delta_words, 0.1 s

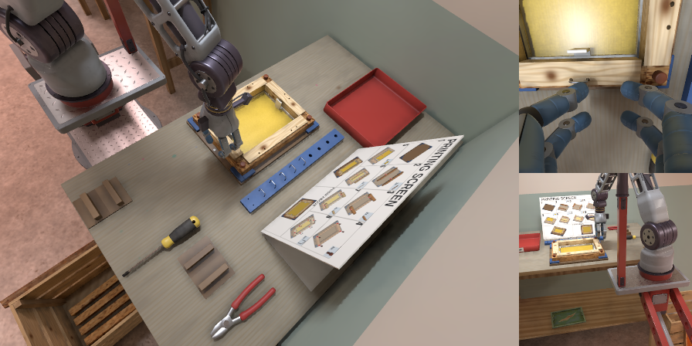R -45 593 369, 0 100 0, 65 0 -76, 33, tips 18 -25 147, 18 24 147, -18 25 147, -18 -24 146. Base. Camera 1505, 9 90 43, 100 -10 0

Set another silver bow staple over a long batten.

R right 28 down 1 near 34 tipaway 0t500500500i500500500m500500500r500500501 B500500500
